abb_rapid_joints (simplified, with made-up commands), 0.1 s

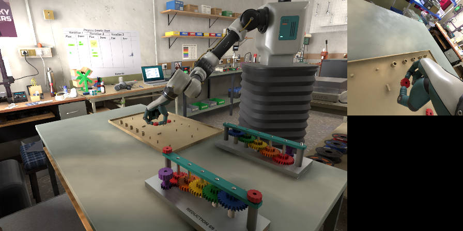R joints 4 45 77 8 -86 94, 341 -643 853, 0 0 -100, -17 -99 0, 11, tips 18 29 106, 18 64 108, 6 45 64, -10 43 56, -22 42 51. Torso joints 405. Base. Camera 1183 -528 1160, -95 -4 -30, -4 100 -3
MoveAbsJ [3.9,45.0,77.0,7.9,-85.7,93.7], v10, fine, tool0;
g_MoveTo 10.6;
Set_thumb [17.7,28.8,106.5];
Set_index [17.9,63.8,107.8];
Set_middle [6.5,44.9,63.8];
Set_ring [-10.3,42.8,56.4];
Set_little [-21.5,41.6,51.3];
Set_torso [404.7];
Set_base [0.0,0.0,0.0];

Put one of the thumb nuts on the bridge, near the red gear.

MoveAbsJ [3.7,45.2,77.6,8.1,-86.2,93.8], v30, fine, tool0;
g_MoveTo 0.0;
Set_thumb [17.3,31.2,104.9];
Set_index [18.7,58.4,105.6];
Set_middle [6.5,45.0,63.8];
Set_ring [-10.1,42.3,56.6];
Set_little [-20.7,40.8,51.9];
